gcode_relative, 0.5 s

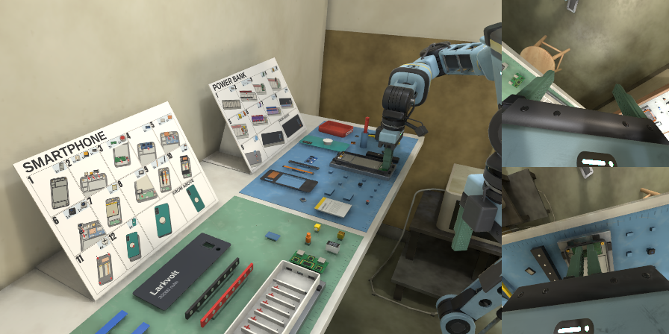R 309 -298 854, 0 0 -100, 36 93 0, 8. L 290 389 1041, 0 0 -100, -25 97 0, 110. Base. Camera 529 855 1418, 16 -87 -46, -98 -17 0

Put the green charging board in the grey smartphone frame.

T1 G91 G1 X1.3 Y-0.3 Z-1.1 A0.1 B-0.3 C0.1 S5.6
